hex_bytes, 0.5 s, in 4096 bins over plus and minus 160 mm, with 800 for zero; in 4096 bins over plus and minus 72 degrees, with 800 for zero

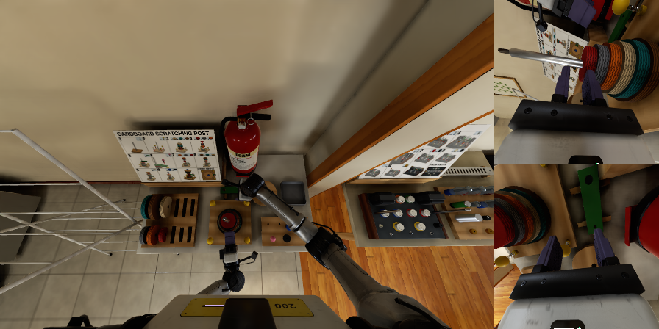R -33 809 162, -33 94 1, 4 1 100, 54. L -78 798 -25, -13 -1 99, 0 100 1, 24. Base. Head 0 69. Camera 913, 0 93 36, 100 0 0

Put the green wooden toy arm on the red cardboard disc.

89596CABD8137F07C06D2800800800800800800BFC800800800800800
